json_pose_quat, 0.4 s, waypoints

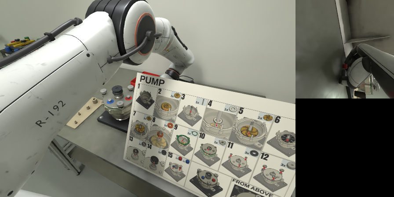R 573 -115 864, -9 63 -77, -100 -9 4, 13, tips 24 42 154, 25 91 156, 9 62 105, -14 57 93, -30 56 84. Camera 136 -216 1321, 76 17 -63, 18 -98 -5
{"arm": {"position": [0.573, -0.115, 0.864], "rotation": [0.215, -0.690, 0.639, 0.263], "gripper": 0.013, "thumb": [0.024, 0.042, 0.154], "index": [0.025, 0.091, 0.156], "middle": [0.009, 0.062, 0.105], "ring": [-0.014, 0.057, 0.093], "little": [-0.030, 0.056, 0.084]}}

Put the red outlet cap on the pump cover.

{"arm": {"position": [0.572, -0.115, 0.864], "gripper": 0.006, "thumb": [0.025, 0.047, 0.154], "index": [0.026, 0.086, 0.156]}}
